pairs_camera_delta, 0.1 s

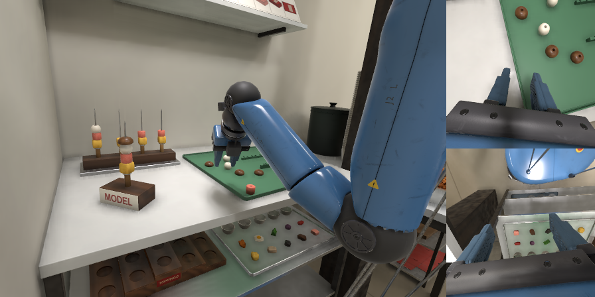R 476 166 703, -11 94 31, -78 11 -61, 94. L 5 35 657, -17 64 75, 98 1 21, 37. Camera 1129, 6 -96 -26

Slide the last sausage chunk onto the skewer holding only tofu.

R: position x=+0 y=+0 z=+0 | L: position x=+42 y=+17 z=-15 rotation rx=+0.0 ry=+2.9 rz=+0.6
